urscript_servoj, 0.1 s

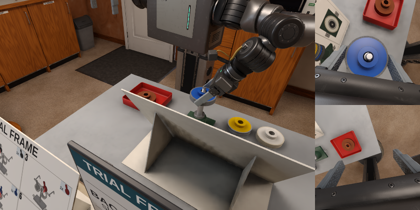R joints 157 2 -134 99 -39 61 -172, 456 -78 370, 0 0 -100, 0 -100 0, 110. L joints 118 81 -110 131 -59 21 -107, 393 328 147, 15 -56 -82, -97 -26 0, 89. Torso joints 708. Camera 921 572 553, -59 -50 -63, -65 76 1
servoj([2.7479, 0.0434, -2.3433, 1.7192, -0.6822, 1.0700, -3.0106]) # right
rq_move(0) # right
servoj([2.0563, 1.4079, -1.9201, 2.2929, -1.0260, 0.3675, -1.8598]) # left
rq_move(49) # left
set_torso([0.708])

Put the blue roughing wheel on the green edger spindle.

servoj([2.7484, 0.0443, -2.3429, 1.7206, -0.6822, 1.0694, -3.0101]) # right
servoj([2.0210, 1.4102, -1.9342, 2.2940, -1.0006, 0.3347, -1.8793]) # left
rq_move(72) # left
